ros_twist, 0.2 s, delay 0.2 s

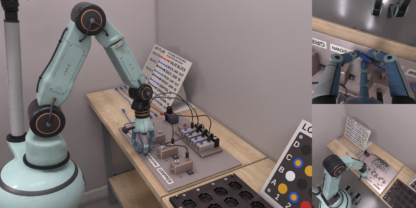R 306 -115 17, -8 -17 -98, 42 89 -19, 22, tips 0 -19 147, 16 9 146, -16 9 146. Camera -279 -1015 755, 53 73 -44, 81 -59 -2

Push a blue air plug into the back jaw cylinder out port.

twist: {linear: {x: 0.000, y: 0.000, z: 0.000}, angular: {x: 0.00, y: 0.00, z: 0.00}}
gripper: {position: 0.018}
thumb: {thumb_x: 0.000, thumb_y: 0.000, thumb_z: 0.000}
index: {index_x: -0.038, index_y: -0.027, index_z: 0.003}
middle: {middle_x: 0.033, middle_y: -0.031, middle_z: 0.003}
